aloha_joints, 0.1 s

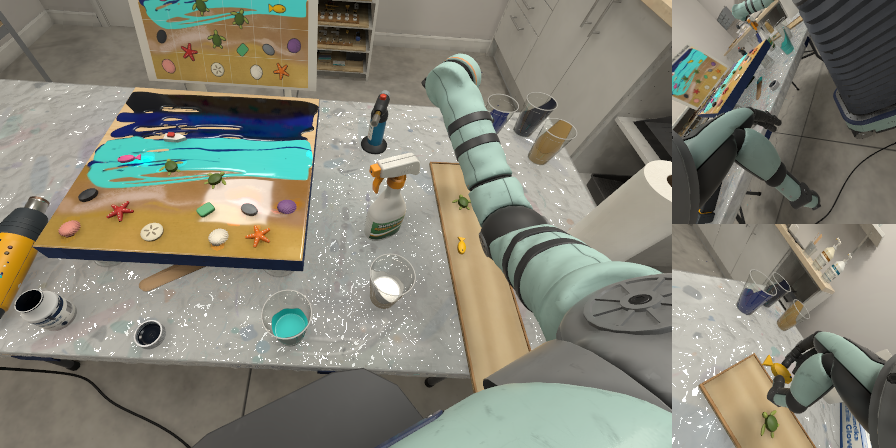R joints 36 35 12 73 34 -133 127, 495 -558 119, -1 -5 -100, -17 -98 5, 6, tips 15 25 90, 15 51 91, 5 36 58. L joints -21 68 21 90 139 -99 -53, 271 518 101, -7 -3 -100, -41 91 0, 81, tips 13 16 100, 18 -95 101, 3 -95 102. Torso joints 256. Base. Head -25 50. Camera 118 -32 611, 49 -27 -83, -42 -91 5
[-0.368, 1.181, 0.372, 1.576, 2.432, -1.724, -0.920, 1.00, 0.013, 0.016, 0.100, 0.018, -0.095, 0.101, 0.003, -0.095, 0.102, 0.637, 0.603, 0.206, 1.266, 0.590, -2.325, 2.211, 0.07, 0.015, 0.025, 0.090, 0.015, 0.051, 0.091, 0.005, 0.036, 0.058, 0.256, 0.000, 0.000, 0.000, -0.435, 0.874]

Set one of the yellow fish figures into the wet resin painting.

[-0.368, 1.180, 0.372, 1.576, 2.432, -1.723, -0.920, 1.00, 0.013, 0.017, 0.100, 0.018, -0.095, 0.101, 0.003, -0.095, 0.102, 0.641, 0.599, 0.213, 1.333, 0.620, -2.374, 2.175, 0.04, 0.015, 0.026, 0.090, 0.016, 0.049, 0.091, 0.005, 0.036, 0.057, 0.256, 0.000, 0.000, 0.000, -0.432, 0.873]
